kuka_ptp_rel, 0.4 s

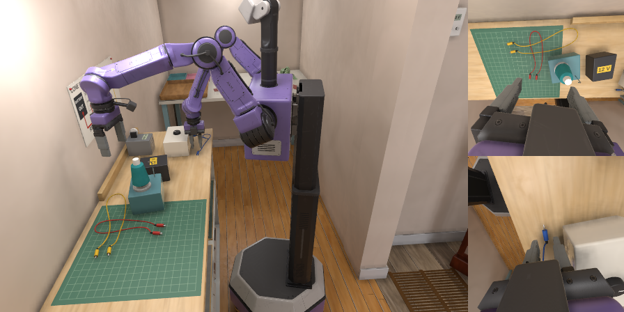R joints 143 1 20 118 -17 -34 -54, 418 -131 52, 0 0 -100, 98 21 0, 29. L joints 154 -4 -23 82 40 -90 3, 528 363 308, 0 0 -100, 0 -100 0, 94. Torso joints 757. Base. Camera -46 1185 770, 18 -85 -50, -98 -18 -5

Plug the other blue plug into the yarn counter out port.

R: PTP_REL {A1 -4.11, A2 -2.23, A3 -1.51, A4 -1.08, A5 -1.36, A6 4.54, A7 0.51}
L: PTP_REL {A1 -0.06, A2 0.02, A3 0.01, A4 -0.07, A5 0.01, A6 -0.03, A7 0.03}
